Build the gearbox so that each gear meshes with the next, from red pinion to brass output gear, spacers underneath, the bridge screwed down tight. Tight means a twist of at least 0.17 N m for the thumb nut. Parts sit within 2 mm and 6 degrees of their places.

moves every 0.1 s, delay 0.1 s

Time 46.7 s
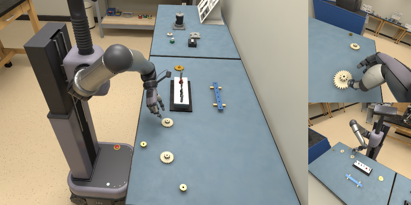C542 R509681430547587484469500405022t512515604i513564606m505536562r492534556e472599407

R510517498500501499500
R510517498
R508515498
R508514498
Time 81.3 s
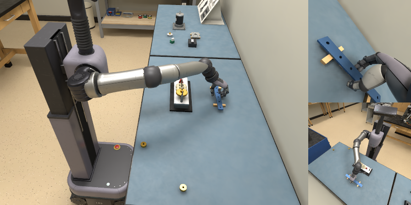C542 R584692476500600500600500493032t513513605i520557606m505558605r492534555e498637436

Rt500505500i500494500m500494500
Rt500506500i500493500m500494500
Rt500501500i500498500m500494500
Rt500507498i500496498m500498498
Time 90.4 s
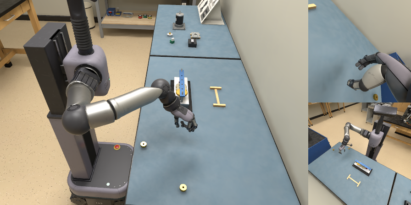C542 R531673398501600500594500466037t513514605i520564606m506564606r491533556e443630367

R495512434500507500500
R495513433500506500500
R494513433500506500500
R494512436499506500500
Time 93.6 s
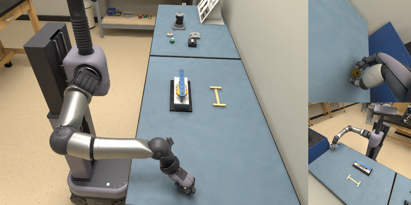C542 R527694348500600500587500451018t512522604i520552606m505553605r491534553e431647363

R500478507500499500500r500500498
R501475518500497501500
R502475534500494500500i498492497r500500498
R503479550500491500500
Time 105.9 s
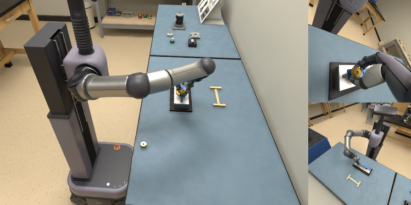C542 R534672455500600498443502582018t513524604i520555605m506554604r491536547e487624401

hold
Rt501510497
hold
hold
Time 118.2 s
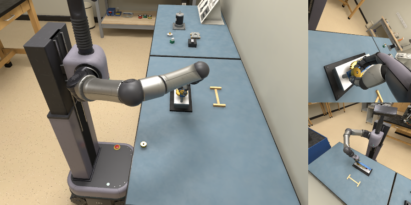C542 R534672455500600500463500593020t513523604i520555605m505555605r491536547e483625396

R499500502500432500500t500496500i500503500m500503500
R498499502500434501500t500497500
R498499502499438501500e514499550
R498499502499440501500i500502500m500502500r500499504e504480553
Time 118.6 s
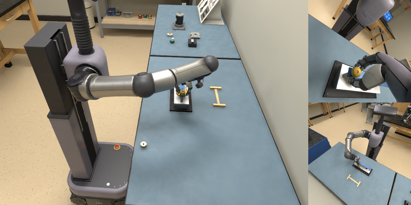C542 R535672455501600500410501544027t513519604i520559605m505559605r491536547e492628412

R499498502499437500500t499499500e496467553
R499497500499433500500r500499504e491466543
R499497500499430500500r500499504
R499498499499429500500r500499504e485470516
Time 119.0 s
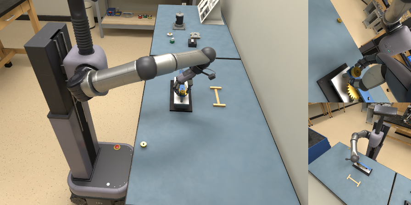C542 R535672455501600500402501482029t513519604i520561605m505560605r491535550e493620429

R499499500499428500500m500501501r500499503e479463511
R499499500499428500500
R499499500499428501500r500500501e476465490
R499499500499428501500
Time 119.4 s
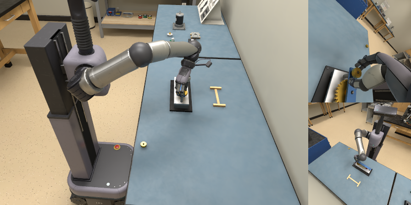C542 R535672455501600500456500410030t513518604i520561605m505561605r491534555e487609433

R499499500500428501500
R499499501500429501500
R498499501500429500500
R498499501500429500500
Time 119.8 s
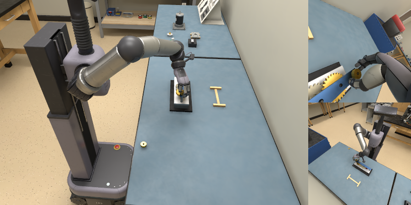C542 R535672455500600500527500404031t513518604i520561605m505562606r491534555e479600423

R498499501500428500500
R499499501500428500500
R499499501500428500500
R499499501500439499500t500504501i500495500m500494500
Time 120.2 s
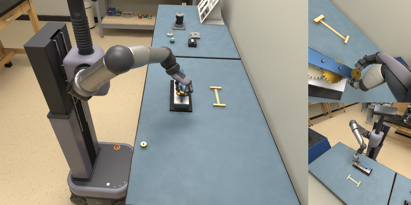C542 R534672455499600500594501466031t513518604i520561605m505562606r491534555e472601404

R500499501500461499500
Ri500494500m500494500
Rt500503500i500497500m500498500
R500500501500510500500t500505499m500498499
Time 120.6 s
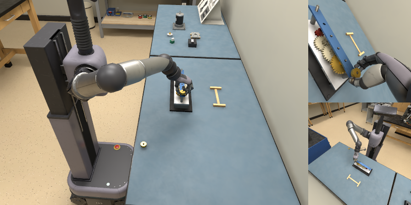C542 R534672455500600500598500519022t513521605i520556605m505556606r491534555e468607392

R500500500500533500500t501510497i499497499m500496498r500500498
R500500501500553500500t501507498i499498499m500497499
R500499501500566499500t501507498i499497499m500497499r500500498
R500499501500570499500t501508498i499496499m500496499r500500498
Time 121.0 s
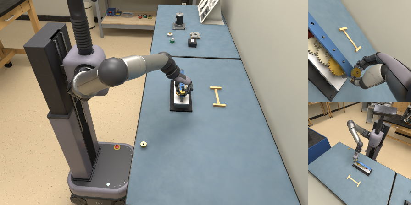C542 R534672455499600500600501491019t512523604i520555605m505554605r491534554e470603398

R500499501499572499500t502510498m500496498r500500498
R500499501499572499500t502511497i499495499m500495498r500500498
R500499501499572500500t502512497r500500498
R500499501499572500500r500500498
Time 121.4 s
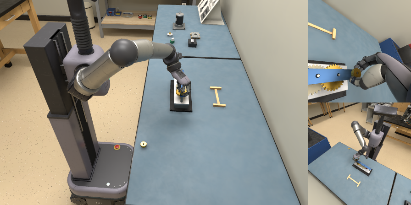C542 R534672455500600501569501428019t512523604i520554605m505554605r491534552e477599417

R500499501500572500500r500501498
R499499501500572500500r500501498
R499499502500572500500
R499499502500572500500
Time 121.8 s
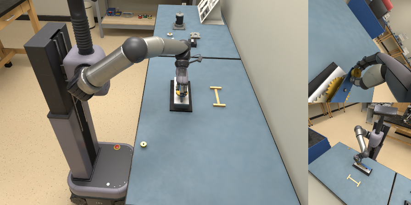C542 R534672455501600500482500402018t511523604i520554605m505554605r491535549e484605431

R500499502500572500500r500501498
R500499501500572500500
R500499501501572500500
R500499501501571500500e507516470
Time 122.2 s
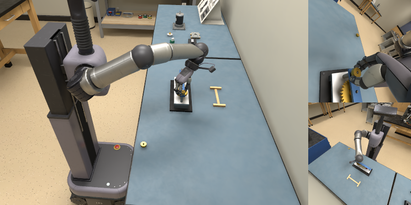C542 R534672455501600500415501448018t512524604i520555606m505555605r491536547e490615434

R500499501501571500500e503515454
R500499501501572501500e496516439
R499499501501573501500e490516430
R499499501501573501500e483518427
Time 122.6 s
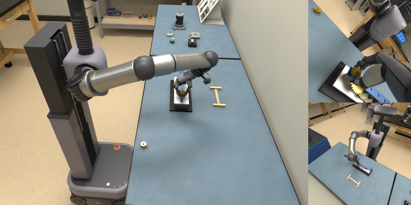C542 R534672455501600499404501528018t513524604i520555606m505555605r491536547e492620421

R500498501501572500500e475517429
R500498501501561500500
R499498501501540500500
R500498502
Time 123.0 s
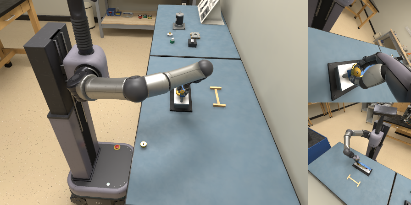C542 R534672455500600499454501589018t513524604i520555605m505554605r491536547e485625398

Rt500510497i499494498
hold
hold
R500499501t500509498i500495499m500496499
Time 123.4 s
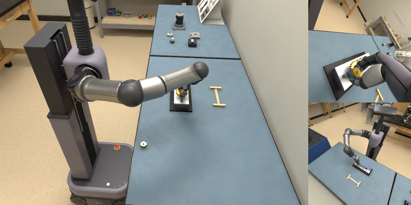C542 R534672455500600500470500595018t513523604i520555605m505554605r491536547e482624394

R500499501500496500500t500503499i500498499m500499499
R500499501500476500500t500499500i500501500m500501500
R500499501499454500500t500498500i499502500m500502500
R500500502499438500500t500497500i499503500m500503500
R499500502500432500500t500496500i500504500m500504500
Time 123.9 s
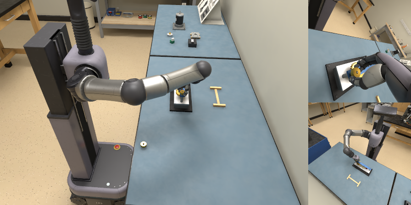C542 R535672455501600500449501586021t513522604i520557605m505556605r491536547e486626399

R498500501500434501500i500503500
R498499502500437501500e514498550
R498499502499438501500m500502500r500499502e504478554
R499498502499435500500r500498505e496467553
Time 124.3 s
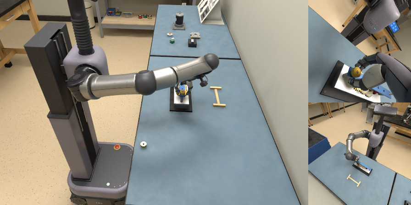C542 R535672455501600501404501527029t513519604i520561605m505559605r491536547e494628416

R499497500499432500500r500498505e491467543
R499497499499430500500r500499505
R499498499499429500500r500500504e485469516
R499499500499428500500t499499500r500500503e479462510
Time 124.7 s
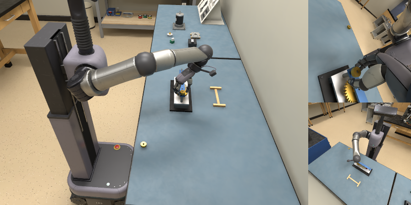C542 R535672455501600500412501452030t513518604i520561605m505561605r491534552e492618431

R499499500499428501500
R498499500499428501500
R499499500499428501500r500500501e477471476
R499499500500428500500
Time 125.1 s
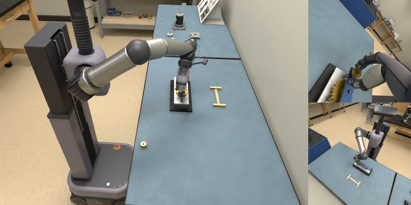C542 R535672455500600500477500403031t512518604i520561605m505561605r491534555e485607431

R499499501500428500500
R498499501500429500500
R499499501499429500500
R499499501500429500500
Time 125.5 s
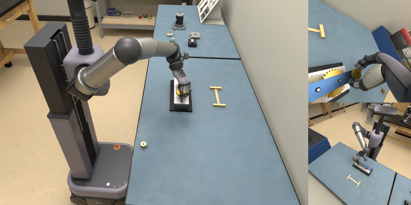C542 R535672455500600500557500418031t512518604i520561605m505561605r491534556e478600418

R499499502500428500500
R498499501500428500500
R499499501500441499500t500505500i500495500m500495500
R500499500500464499500
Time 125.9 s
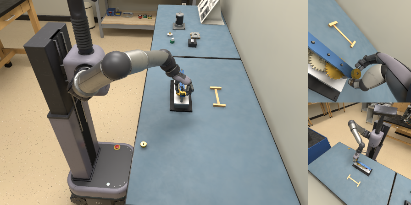C542 R534672455499600500599501488031t512518604i520561605m505561605r491534556e470603398

Ri500495500m500495500
R500500501500495500500t500504500i500496500m500496500
R500500501500511500500t500503500i500499500m500499500
R500500501500535500500t501508498i500497499m500498499r500500498
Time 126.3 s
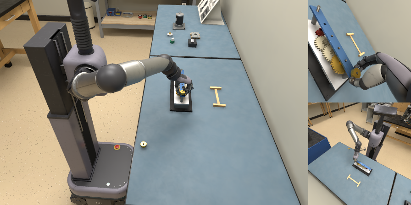C542 R534672455500600500598500520022t512521604i520556605m505556605r491534556e468607391

R500500501500555500500t501512497i499495498m500496498
R500499501500567500500r500500497
R501499501500571499500t502512497i499494499m500494498
R500499501499572499500t503512497i499494499r500500498
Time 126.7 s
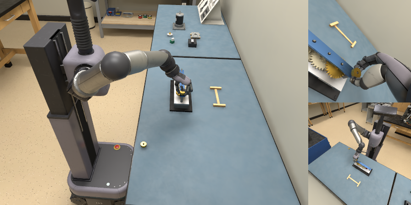C542 R534672455499600500595501470019t511523604i520554605m505555605r491534553e472601403

R500499501499572499500r500500498
R500499501499572499500r500500498
R500499501499572500500
R500499501500572500500t504513496r500501498
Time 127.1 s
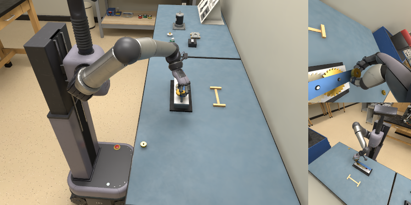C542 R534672455500600500541500409018t511523604i520553605m505554605r491534551e479600422

R500499501500572500500
R499499502500572500500
R500499501500572500500t505512497r500501498
R500499501500572500500
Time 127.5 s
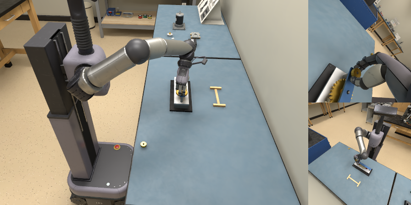C542 R534672455501600500460500408018t511524604i520554605m505554605r491535549e487608433

R500499501500572500500
R500499501501572500500
R500499501501572500500e506516469
R500499500501572500500e502515452
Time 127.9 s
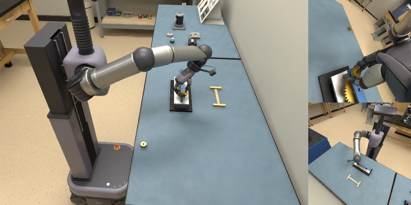C542 R534672455501600499405501468018t513524604i520555606m505555605r491536547e491616432

R500499500501572501500e497517438
R500499500501572501500t501511497i499492497r500501499e489517430
R500499501501573500500e482519426
R500499501501573500500e473517428
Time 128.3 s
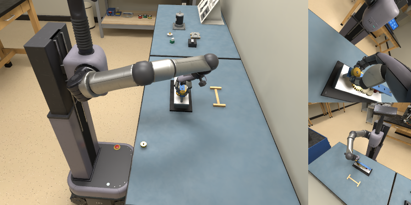C542 R534672455501600499413501549018t512524604i520554605m505554605r491536547e491621414

R500498501502561500500t505511497i498494498
R501498502502538500500
R501498502t509511497m499492497
hold
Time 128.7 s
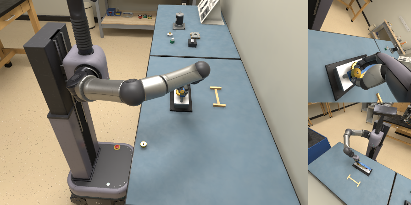C542 R534672455500600499465501594017t509524604i520554605m505555605r491537546e483625395

Rt509512497m500496498
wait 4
R498498500
hold
hold
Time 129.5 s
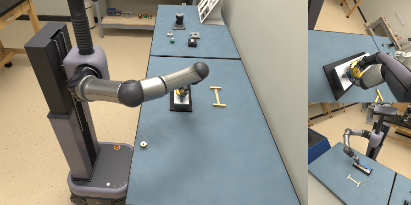C542 R535672455500600500469500595017t511524604i520555605m505553604r491537546e482625394

Rt505506499i499496499m500498499
R498498501500497500500t500499500i500499500m500499500
R498499501499477500500t500498500i500501500m500501500
R498499501499455500500t500497500i500503500m500503500
R499499501500438500500t501497500i500504500m500504500
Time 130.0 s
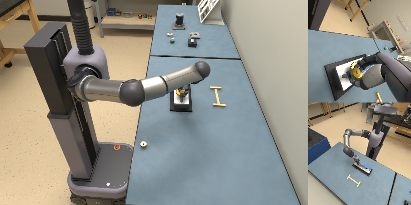C542 R534672455500600500456501590021t510522604i520556605m505555605r491537546e483625396

R499499501500432500500t500497500
R499499502500434501500
R498499503500437501500e514497551
R498500502499438501500t501499500i500501500m500502500r500499504e504478553
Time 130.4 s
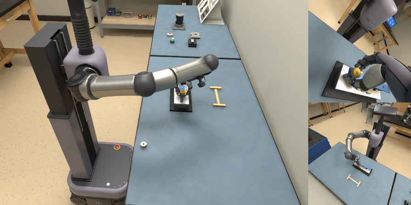C542 R534672455501600500406501535027t510519604i520559605m505558605r491537546e492628412

R499499501499435500500t502499500e496466552
R499497500499432500500m500502500r500499504
R499497500499430500500i500501500r500499504e489470528
R499498500499429500500r500499504e484467520
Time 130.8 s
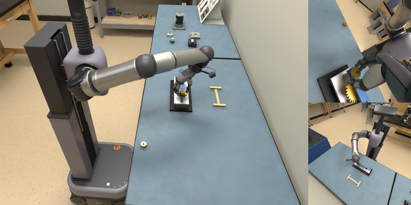C542 R534672455501600500408501461030t512518604i520560605m505560605r491535551e493620428

R499499500499428500500r500499504e479462512
R499499500499428501500
R499499500499428501500
R499499500499428501500
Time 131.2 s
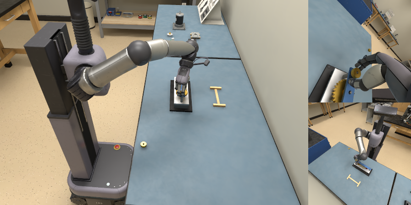C542 R534672455501600500467500406030t512518604i520561605m505561605r491534555e487609432

R499499500500428500500e476476467
R499499501500429500500
R498499501500429500500
R498499502500429500500
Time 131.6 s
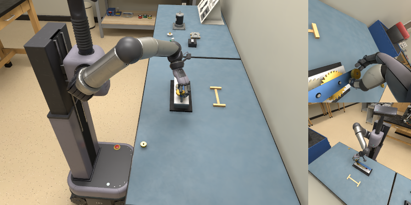C542 R535672455500600500548500412030t512518604i520561605m505561605r491534555e479601422

R498499501500428500500
R499499501499428500500
R499499501499428500500
R499499501500441499500t500507500i500492500m500492500
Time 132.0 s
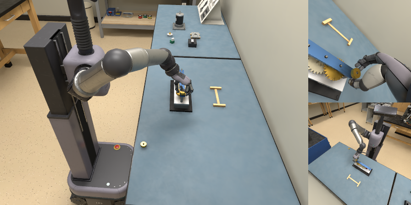C542 R534672455500600500598500478030t512518604i520561605m505561605r491534555e472601403

R500499501500464499500t501502500i499498500m500499500
R500500501500484500500t501512498i499494499m500495499r500500499
Rt500503500i500494500m500495500r501500500
Rt500497500i500496500m500496500
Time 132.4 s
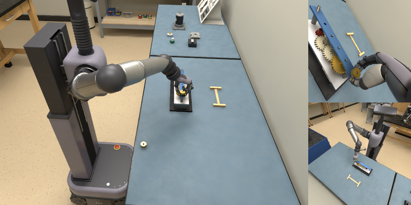C542 R534672455500600499598500520020t513523604i520556605m505556605r491534555e468607391

Rt501505499i500499499m500499499
Rt502518494i499494497m500494497r500500498
Rt503529489i498489496m499490495
Rt503529488i498488496m499488495r499500497
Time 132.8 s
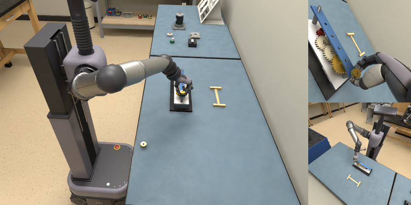C542 R534672455500600500598500520018t513524604i520554605m505555604r492534554e468608391

Ri498487496m499487495
R501499501500504500500i498486495r500500498
R501499501500511500500r500500498
R501499501500518499500r500500498
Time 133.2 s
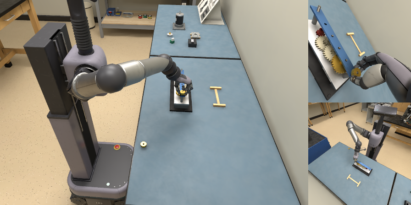C542 R534672455500600500598500518016t512525604i520554605m504554604r492534551e468608391

R501499501500522499500
R500499501500523500500t506528488r500501498
R501499500500523500500
R500499500500523500500
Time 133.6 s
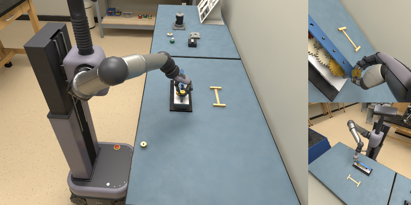C542 R534672455500600500600500494016t509525604i520553604m504555605r492535549e469604396

R500499500500523500500i498488496m500487494r500501498
R500499500500524500500
R500499500500524500500t510528488m500486494
R500499500500524500500
